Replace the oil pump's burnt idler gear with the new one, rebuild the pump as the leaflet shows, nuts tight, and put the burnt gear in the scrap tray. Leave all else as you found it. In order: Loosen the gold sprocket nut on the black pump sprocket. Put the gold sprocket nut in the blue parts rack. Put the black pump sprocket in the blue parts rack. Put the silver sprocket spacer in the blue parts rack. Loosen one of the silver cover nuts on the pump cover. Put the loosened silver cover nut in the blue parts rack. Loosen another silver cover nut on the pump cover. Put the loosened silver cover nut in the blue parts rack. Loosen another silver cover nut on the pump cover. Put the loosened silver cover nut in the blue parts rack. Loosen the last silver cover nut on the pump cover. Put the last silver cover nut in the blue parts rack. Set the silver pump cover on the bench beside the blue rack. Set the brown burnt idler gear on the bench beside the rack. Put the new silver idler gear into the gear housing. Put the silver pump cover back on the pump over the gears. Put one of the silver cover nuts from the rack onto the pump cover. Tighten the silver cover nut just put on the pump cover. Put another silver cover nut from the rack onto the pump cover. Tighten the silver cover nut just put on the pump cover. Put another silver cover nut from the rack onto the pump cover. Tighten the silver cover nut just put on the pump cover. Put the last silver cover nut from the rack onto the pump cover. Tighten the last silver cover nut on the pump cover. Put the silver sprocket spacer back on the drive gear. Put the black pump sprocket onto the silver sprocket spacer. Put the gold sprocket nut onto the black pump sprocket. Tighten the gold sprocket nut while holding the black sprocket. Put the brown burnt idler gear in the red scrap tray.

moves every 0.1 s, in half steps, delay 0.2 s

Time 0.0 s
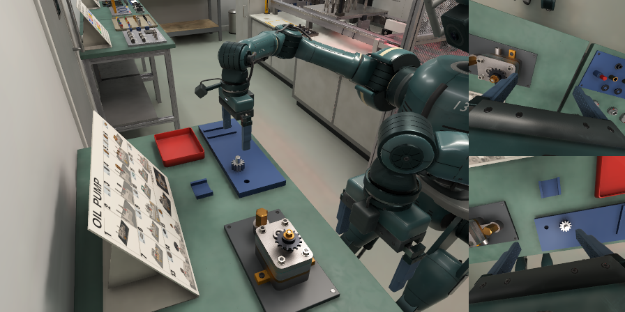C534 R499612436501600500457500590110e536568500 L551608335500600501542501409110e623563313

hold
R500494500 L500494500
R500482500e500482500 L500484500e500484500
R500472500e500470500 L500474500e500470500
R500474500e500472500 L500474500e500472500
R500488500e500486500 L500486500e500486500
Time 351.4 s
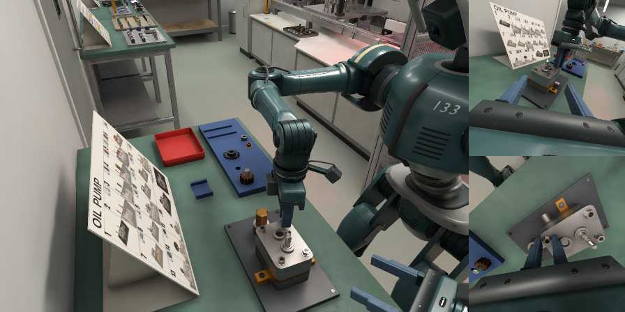C534 R526632379500600500514500401019e517583453 L553622337425514564565500576075e663585292

R500500500500388500500
R500500500498388501500
R500502500498388501500
R500502500501388502500
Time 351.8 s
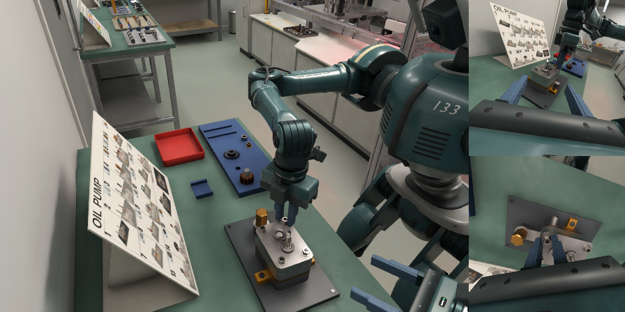C534 R526632379500600500584500446019e518583453 L553622337425514564565500576075e663585292

R500500500501388502500
R500498500500388500500
R500500500500388500500
R500500500498388501500
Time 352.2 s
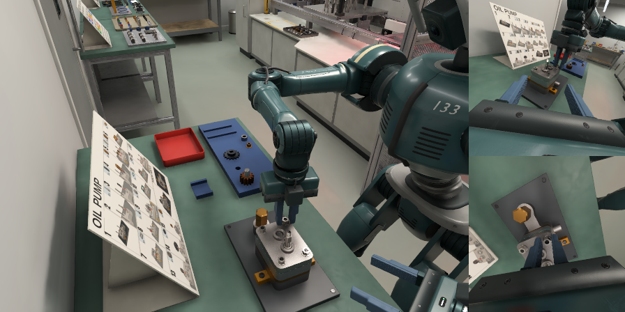C534 R526632379500600500592500539019e518583453 L553622337425514564565500576075e663585292

R500500500498388501500
R500500500501388502500
R500500500501388502500
R500500500500390500500
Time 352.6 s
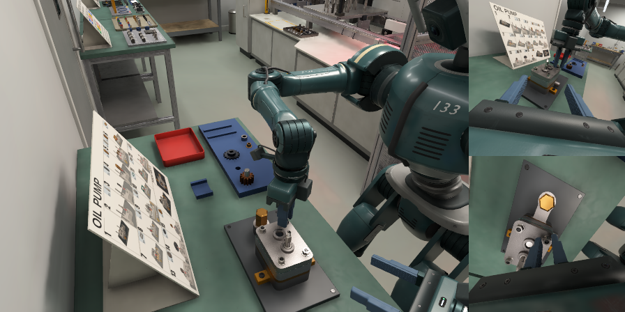C534 R526632379500600499540500591019e517584453 L553622337425514564565500576075e663585292

R501500502500388500500
R500500500501386502500
R500500500499388503500
R500500500500396500500
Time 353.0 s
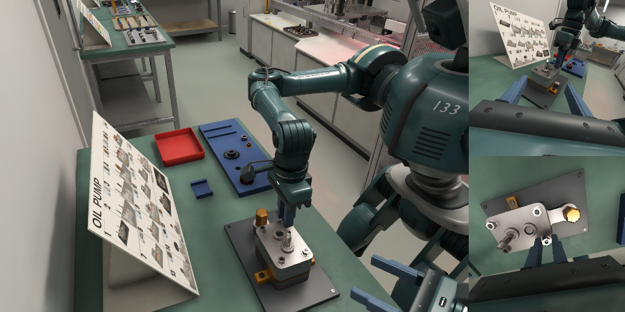C534 R526632379500600500447500585019e517584453 L553622337425514564565500576075e663585292

R500500500500430500500
R500500500500468500487
hold
hold
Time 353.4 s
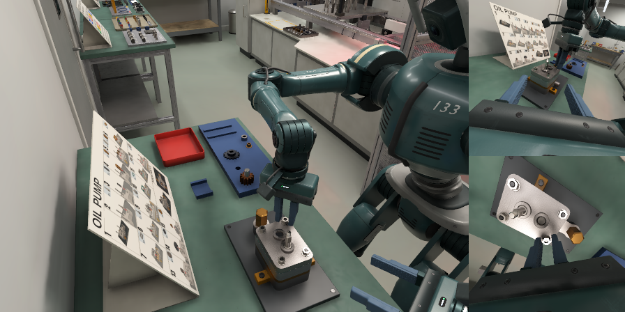C534 R526632379500600500408500539019e517584453 L553622337425514564565500576075e663585292

hold
R500500500500508500500
R500500500500550500500
R500500500500594500500
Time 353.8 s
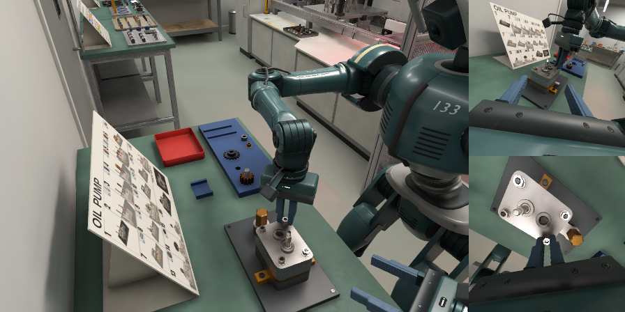C534 R526632379500600500406500535012e517584453 L553622337425514564565500576075e663585292

R500500500500612500500
R498500501499614498500
R498500501499616498500
R498500501501616497500
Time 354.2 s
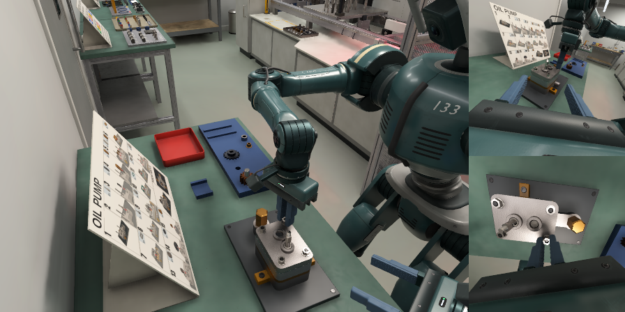C534 R526632379500600500442500581012e517584453 L553622337425514564565500576075e663585292

R498500501501616497500
R498502501500618500500
R498502501500618500500
R499502503502616499500
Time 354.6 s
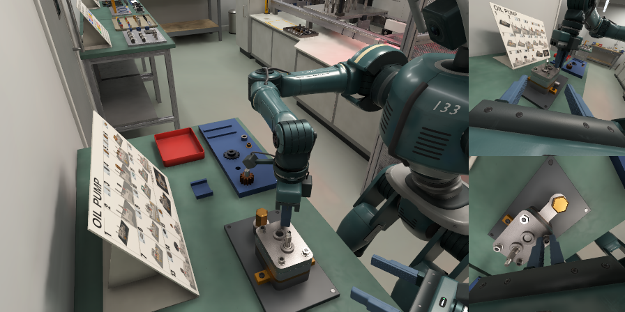C534 R526632379501600500526500597012e517584453 L553622337425514564565500576075e663585292

R499502503501616497500
R499500503499616498500
R499500503502618499500
R499500503502618499500
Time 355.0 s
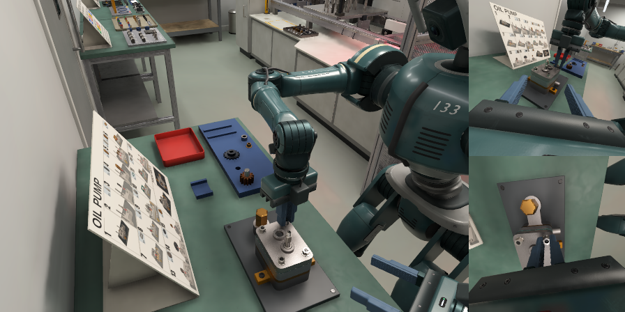C534 R526632379500600499596500530012e517584453 L553622337425514564565500576075e663585292

R499500503502616499500
R501500502501616497500
R501500502501616497500
R501500502502616499500
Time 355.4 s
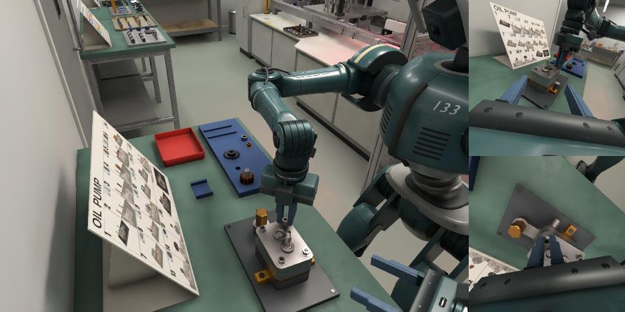C534 R526632379500600500588500453012e517584453 L553622337425514564565500576075e663586292

R501500502502616499500
R501500502499614498500
R501500502499616498500e500492500
R501500502501614497500
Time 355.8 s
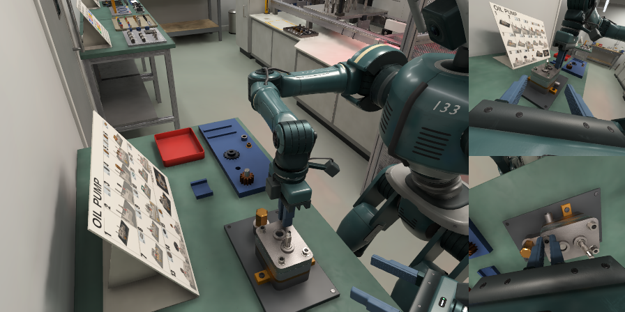C534 R526632379500600500519500402012e518584453 L553622337425514564565500576075e663585292

R501500502501602497500
R501500502502584499510
R500500500500548500507
R499500498500516500500
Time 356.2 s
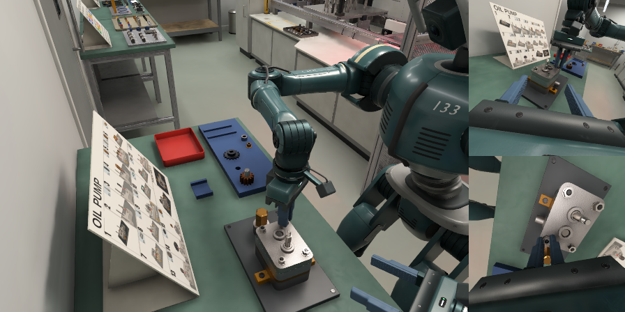C534 R526632379500600500439500421012e517583453 L553622337425514564565500576075e663586292

R500500500
hold
hold
hold
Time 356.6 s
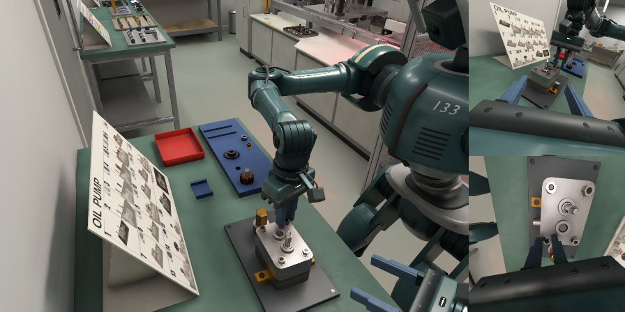C534 R526632379500600500423500436019e518583453 L553622337425514564565500576075e663586293

R500500500500452500500
R500500500500404500500
R500500500500388500500
R500500500498388501500
R500500500498388501500
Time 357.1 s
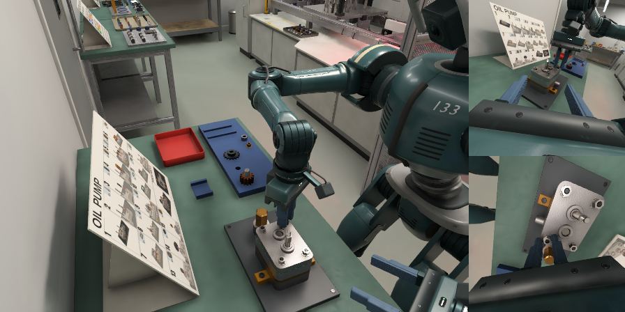C534 R526632379500600500461500408019e517583453 L553622337425514564565500576075e663586292

R500500500499388503500
R500500500501388502500
R500500500501386502500
R500500500500386500500
